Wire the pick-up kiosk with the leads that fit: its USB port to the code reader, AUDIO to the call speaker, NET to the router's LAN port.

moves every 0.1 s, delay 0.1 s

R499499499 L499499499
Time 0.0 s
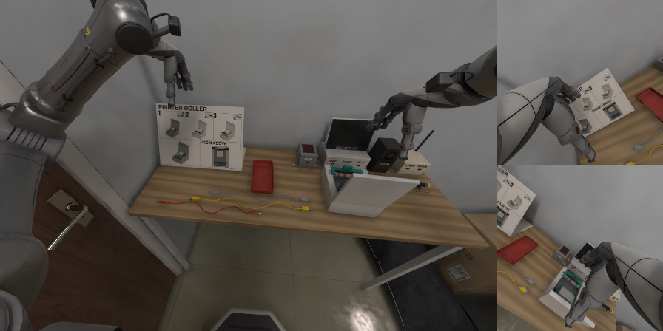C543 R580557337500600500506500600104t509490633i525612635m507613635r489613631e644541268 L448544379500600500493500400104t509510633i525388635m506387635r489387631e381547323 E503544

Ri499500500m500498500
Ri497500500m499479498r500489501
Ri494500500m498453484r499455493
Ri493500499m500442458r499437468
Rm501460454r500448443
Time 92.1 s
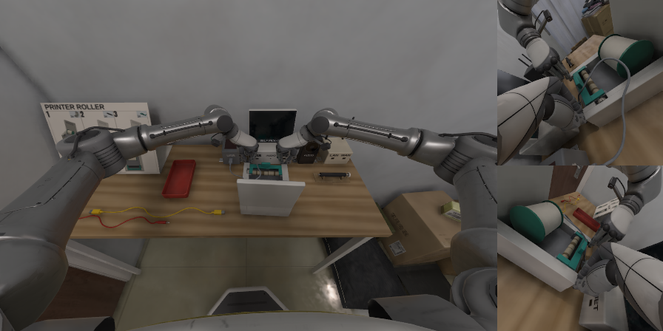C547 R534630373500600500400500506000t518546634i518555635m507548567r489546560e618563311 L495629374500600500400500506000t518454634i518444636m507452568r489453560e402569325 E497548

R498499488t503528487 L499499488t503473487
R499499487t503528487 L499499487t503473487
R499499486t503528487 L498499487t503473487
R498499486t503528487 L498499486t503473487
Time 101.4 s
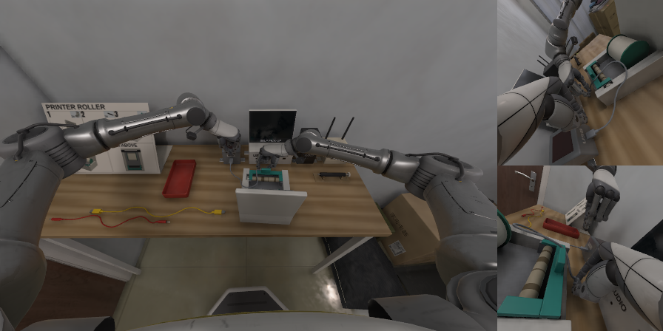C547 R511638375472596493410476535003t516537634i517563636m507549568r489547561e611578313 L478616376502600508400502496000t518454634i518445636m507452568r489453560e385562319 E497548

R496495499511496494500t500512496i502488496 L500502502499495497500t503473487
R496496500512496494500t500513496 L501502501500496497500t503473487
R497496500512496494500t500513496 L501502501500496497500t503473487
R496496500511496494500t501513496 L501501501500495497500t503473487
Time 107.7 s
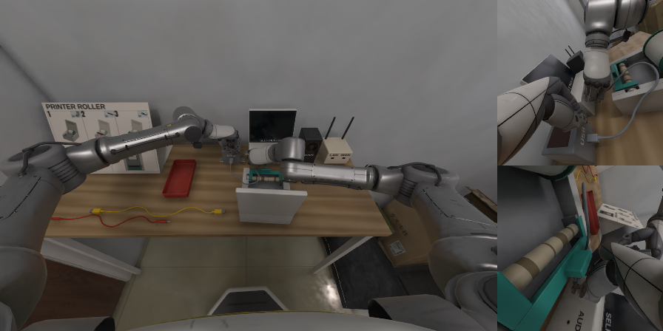C547 R507635382504578562400505501002t516537634i520563636m507548567r489547561e606587313 L481620382519598507408520466000t518454634i518445636m507452568r489453560e382571315 E497548

R499500502t503525490 Lt503473487
Rt503525490 Lt503473487
Rt503525490 Lt503473487
Rt503525490 Lt503473487
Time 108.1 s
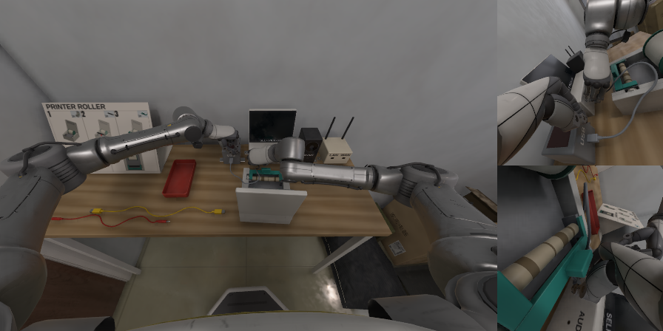C547 R506635382504578562400505501002t516538634i520563636m507548567r489547561e606587313 L481620382519598507408520466000t518454634i518445636m507452568r489453560e382571315 E497548

Rt503525490 Lt503473487
R500500502t504528488i503471486 Lt503473487
R499500503t504530487i503470485 Lt503473487
R500500503501500500500t504530487 Lt503473487
R500499504t504530487 Lt503473487
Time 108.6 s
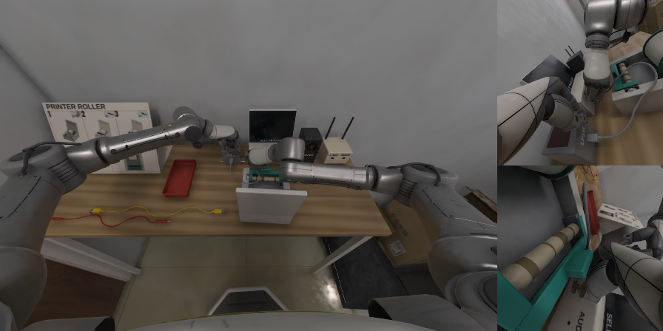C547 R506635382504578562400505501002t516538634i517563636m507548567r489547561e606587313 L481620382519598507408520466000t518454634i518445636m507452568r489453560e382571315 E497548

Rt504530487 Lt503473487
R500499505t504530487 Lt503473487
R500500505t504530487 Lt503473487
Rt504530487 Lt503473487
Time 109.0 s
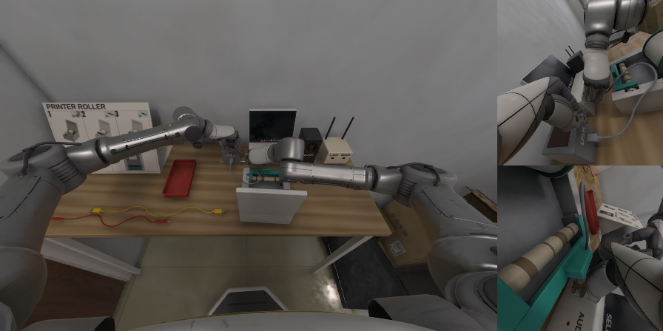C547 R506635383504578562400505501002t516538634i517563636m507548567r489547561e606587313 L481620382519598507408520466000t518454634i518445636m507452568r489453560e382571315 E497548

Rt504530487 Lt503473487
Rt504530487 Lt503473487
Rt504530487 Lt503473487
Rt504530487 Lt503473487
R501500503502499500500t504530487 Lt503473487
R501500502503498500500t504530487 Lt503473487
R501500502504498500500t504530487 Lt503473487
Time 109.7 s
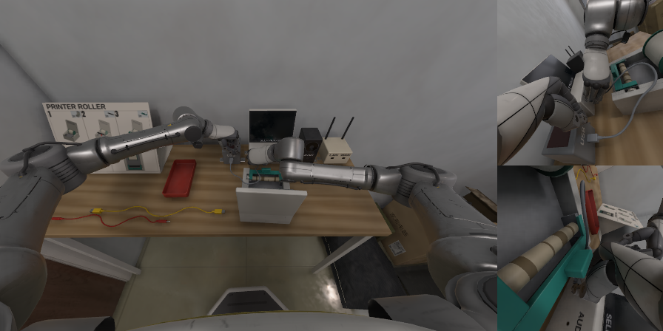C547 R506635383504577563400505500002t516538634i517563636m507548567r489547561e606587313 L481620382519598507408521466000t518454634i518445636m507452568r489453560e382571315 E497548

R501501502505498500500t504530487 Lt503473487
R501501502505498499500t504530487 Lt503473487
R501501502t504530487 Lt503473487
R501500502502499500500t504530487 Lt503473487
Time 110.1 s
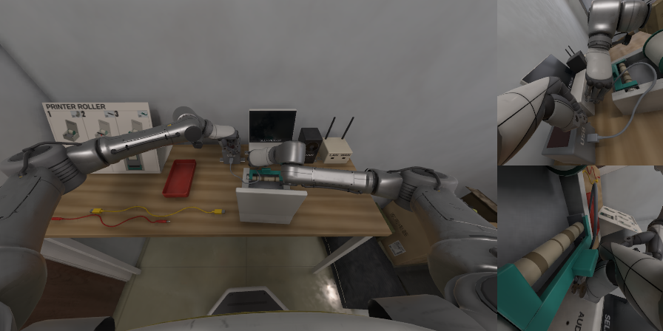C547 R506636383502574567400505497002t516538634i517563636m507548567r489547561e607589311 L481620382519598507408520466000t518454634i518445636m507452568r489453560e382571315 E497548

Rt504530487 Lt503473487
Rt504530487 Lt503473487
Rt504530487 Lt503473487
Rt504530487 Lt503473487
Rt503530487 Lt503473487
R500500503t503530487 Lt503473487
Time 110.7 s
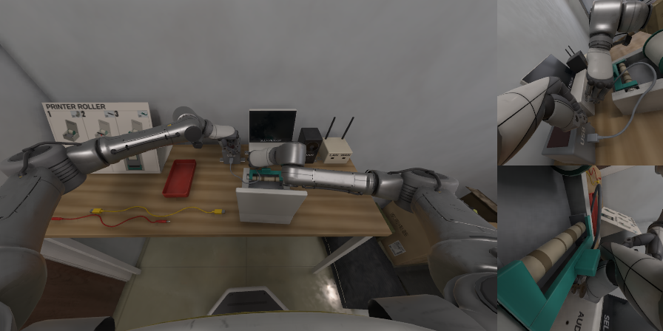C547 R506636383502573568400505497002t516538634i517563636m507548567r489547561e607589311 L481620382519598507408520466000t518454634i518445636m507452568r489453560e382571315 E497548

R501500504t503530487 Lt503473487
R501500504t503530487 Lt503473487
R501500505t503529487 Lt503473487
Rt503529487i506469485 Lt503473487
R501500505t503529487 Lt503473487
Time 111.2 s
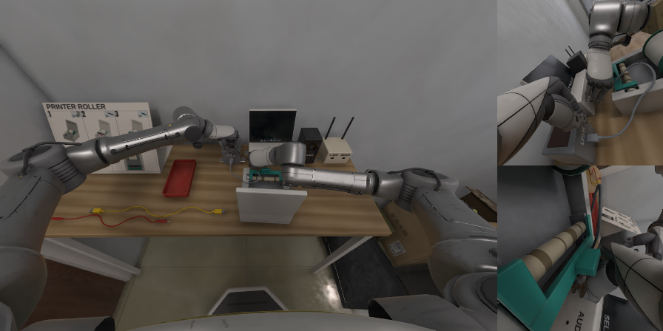C547 R506636383501573568400505497002t516538634i517563636m507548567r489547561e607589311 L481620382519598507408521466000t518454634i518445636m507452568r489453560e382571315 E497548

Rt503529488 Lt503473487
Rt503529488 Lt503473487
Rt503529488 Lt503473487
Rt503529488 Lt503473487
R501500505t503529488 Lt503473487
R501500506t503529488 Lt503473487
Rt503529488 Lt503473487
R500499507t503529488 Lt503473487
Rt503529488 Lt503473487
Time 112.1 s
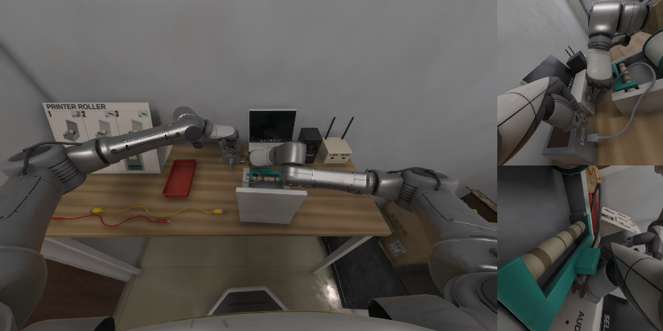C547 R506636384501573568400505497002t516538634i518563636m507548567r489547561e607589311 L481620382519598507408521466000t518454634i518445636m507452568r489453560e382571316 E497548

Rt503530487 Lt503473487
Rt503530487 Lt503473487
Rt503530487 Lt503473487
Rt503530487 Lt503473487
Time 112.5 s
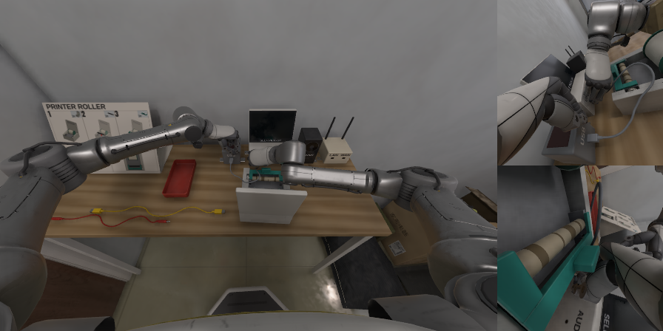C547 R506636384501573568400505497002t516538634i518563636m507548567r489547561e607589311 L481620382519598507408520466000t518454634i518445636m507452568r489453560e382571315 E497548

Rt503530487 Lt503473487
R501500504t503530487 Lt503473487
R501500505t503530487 Lt503473487
Rt503530487 Lt503473487
Rt503530487 Lt503473487
Rt503530487 Lt503473487
Rt503530487 Lt503473487
Rt503530487 Lt503473487
Rt503530487 Lt503473487
R500500504t503530487 Lt503473487
R500500502t503530487 Lt503473487
R500500501t503530487 Lt503473487
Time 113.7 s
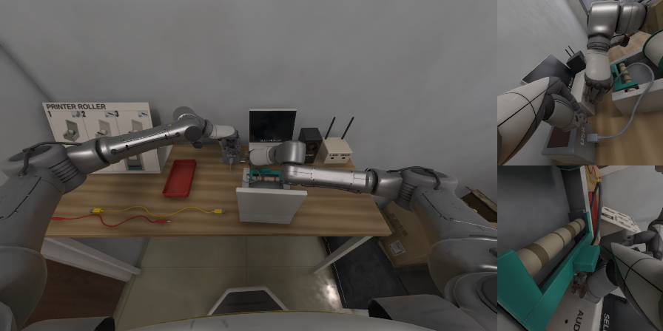C547 R506636384501573568400505497002t516538634i518563636m507548567r489547561e607589311 L481620382519598507408520466000t518454634i518445636m507452568r489453560e382571315 E497548

R500500500t503530487 Lt503473487
R500500499t503530487 Lt503473487
R500500499t503530487 Lt503473487
Rt503530487 Lt503473487
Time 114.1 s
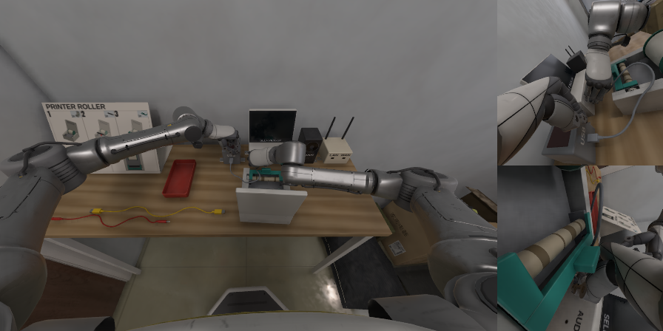C547 R506636383502573568400505497002t516537634i517563636m507548567r489547561e607589311 L481620382519598507408520466000t518454634i518445636m507452568r489453560e382571315 E497548

R500500499t503530487 Lt503473487
Rt503530487 Lt503473487
Rt503530487 Lt503473487
Rt503528488i505471486 Lt503473487
R501500498t503530487i505470485 Lt503473487
Rt503530487 Lt503473487
R500500497t503530487i505469485 Lt503473487
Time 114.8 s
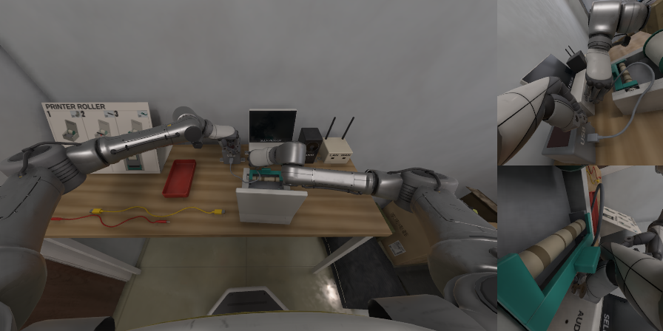C547 R507636383502573568400505497002t516538634i518563636m507548567r489547561e607589310 L481620382519598507408520466000t518454634i518445636m507452568r489453560e382571315 E497548

Rt503530488 Lt503473487
Rt503530487 Lt503473487
Rt503530487 Lt503473487
Rt503528488i505471486 Lt503473487
Rt501514496i502485495 Lt503473487
R500499498t500499500i500500501 Lt503473487
Ri500501500 Lt503473487
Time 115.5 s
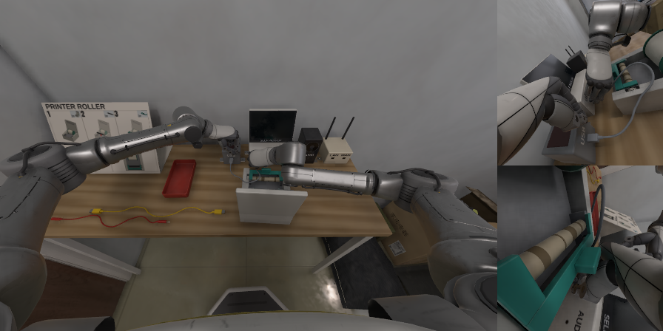C547 R507636383502573568400505497004t516536634i517564636m507548567r489547561e607589310 L481620382519598507408520466000t518454634i518445636m507452568r489453560e382571314 E497548

Lt503473487
Rt500500499i500500499 Lt503473487
Rt500499499i500501499 Lt503473487
R500499499t499495500i499505499m500500501r500499501 Lt503473487
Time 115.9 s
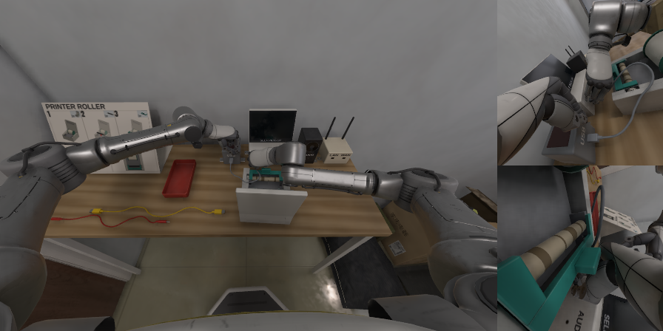C547 R507636383502573568400505497006t516535634i517566636m507548567r489547561e607589310 L481620382519598507408520466000t518454634i518445636m507452568r489453560e382571314 E497548

Rt499493500i499508499m500499505r500498505 Lt503473487
Rt499496501i499505500m500497506r500497507 Lt503473487
Rm500500506r500498507 Lt503473487
Rt499497500i500503500m500500504r500499505 Lt503473487
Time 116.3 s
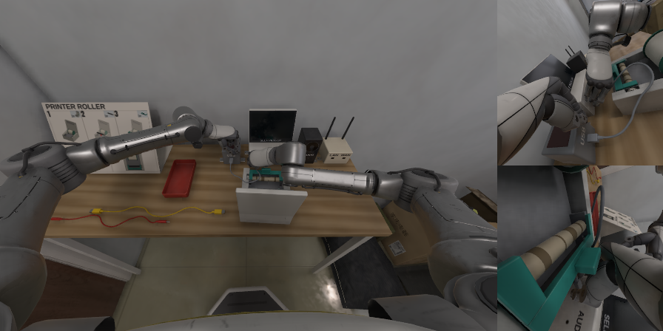C547 R507636383502573568400505497014t515529634i516573635m507546572r489544566e607589310 L481620382519598507408520466000t518454634i518445636m507452568r489453560e382571315 E497548

Ri500503500r500500503 Lt503473487
Rm500500502r500500502 Lt503473487
Rm500500502 Lt503473487
Rt500499500m500500502 Lt503473487
Rm500500502 Lt503473487
Rm500500502 Lt503473487
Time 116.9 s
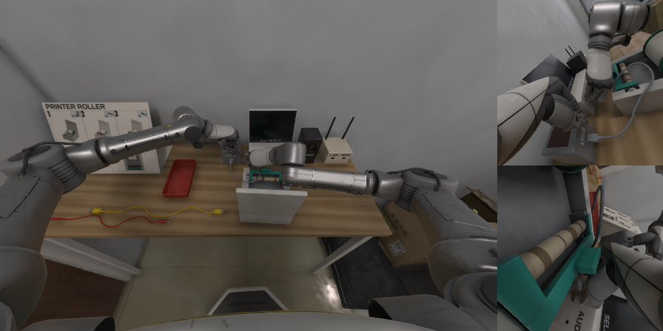C547 R507636383502573568400505497019t515526634i516576635m507547578r489544571e607589310 L481620382519598507408520466000t518454634i518445636m507452568r489453560e382571315 E497548

Rm500500502 Lt503473487
Rm500500502 Lt503473487
R500494499e499491502 L500494499t503473487e502495501
R500485499e499483502 L500485499t503473487e502486501
R500477499e499477502 L500477498t503473487e502479502
R500473498e499475503 L500473498t503473487e502477502
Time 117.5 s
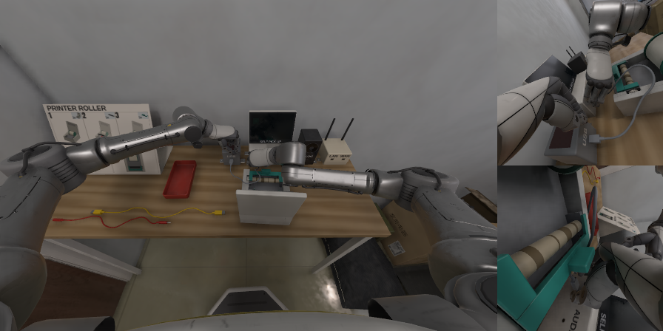C547 R507636383502573568400505497019t514526634i516576635m507546580r489544571e607587310 L481620382519598507408521466000t518454634i518445636m507452568r489453560e381569314 E497548

R500474499e499476503 L500474499t503473487e502478502
R500477500e499478502 L500477499t503473487e502480502
R500480500e498480501 L500480499t503473487e502481501
R500483499e498482500 L500483499t503473487e503482501
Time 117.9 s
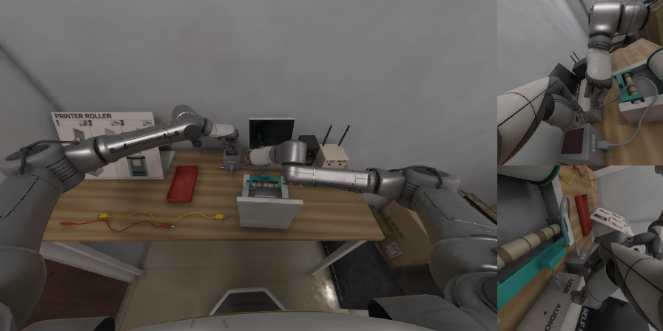C547 R507634383502573568400505497019t514526634i516576635m507546580r489544571e607587311 L481618382519598507408520466000t518454634i518445636m507452568r489453560e381569315 E497548

R500491498e498489499 L500490498t503473487e503489501
L500497498t503473487
Lt503473487
Lt503473487
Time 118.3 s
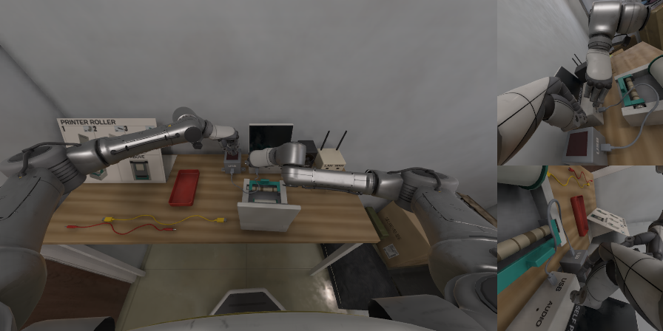C547 R507636383502573568400505497019t514526634i516576635m507546580r489544571e607589310 L481620382519598507408520466000t518454634i518445636m507452568r489453560e382571315 E497548

R500498499 Lt503473487
Lt503473487
R499492499498502501500 L495499497501498501500t503473487
R498485499495505501500 L488500496501494502500t503473487
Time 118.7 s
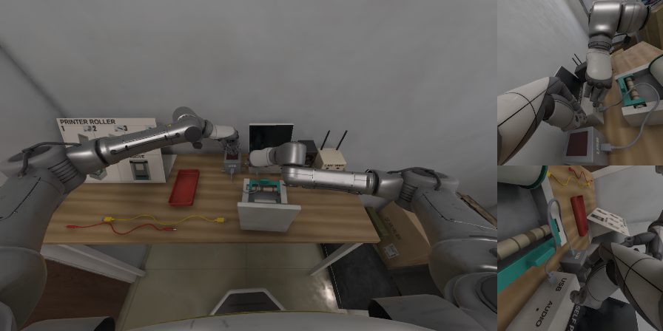C547 R507636383502573568400505497019t514526634i516576635m507546580r489544571e607588311 L481620382519598507408520466000t518454634i518445636m507452568r489453560e381571314 E497548

R496479500492508502500 L480501496502491504500t503473487
R495475500489510503500 L473501496503488505500t503473487
R494475499489512504500 L471502496504486505500t503473487
R494478499491514503500 L471502497504486506500t503473487
